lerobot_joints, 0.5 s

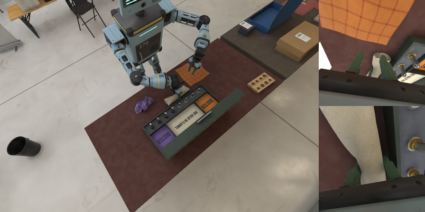R joints 79 12 -90 71 -120 74 -26, 530 -39 824, 17 0 -99, 99 0 17, 52. L joints 82 48 -82 102 87 -70 -39, 458 181 923, 0 -34 -94, 100 0 0, 40. Torso joints 494. Base. Camera 1061 -513 2036, -41 21 -89, 60 80 -9
{"right_j1.pos": 79.4, "right_j2.pos": 11.5, "right_j3.pos": -89.6, "right_j4.pos": 71.1, "right_j5.pos": -119.9, "right_j6.pos": 74.0, "right_j7.pos": -26.5, "right_grip.pos": 47, "left_j1.pos": 82.3, "left_j2.pos": 48.2, "left_j3.pos": -82.0, "left_j4.pos": 102.0, "left_j5.pos": 87.3, "left_j6.pos": -69.5, "left_j7.pos": -39.1, "left_grip.pos": 36, "t1.pos": 493.6, "forward.pos": 0.0, "left.pos": 0.0, "turn_left.pos": 0.0}

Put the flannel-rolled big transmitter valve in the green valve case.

{"right_j1.pos": 80.4, "right_j2.pos": 12.5, "right_j3.pos": -89.3, "right_j4.pos": 73.9, "right_j5.pos": -119.5, "right_j6.pos": 75.6, "right_j7.pos": -25.2, "right_grip.pos": 42, "left_j1.pos": 82.2, "left_j2.pos": 48.2, "left_j3.pos": -82.0, "left_j4.pos": 102.0, "left_j5.pos": 87.3, "left_j6.pos": -69.5, "left_j7.pos": -39.1, "left_grip.pos": 36, "t1.pos": 493.6, "forward.pos": -0.1, "left.pos": -0.2, "turn_left.pos": 0.0}
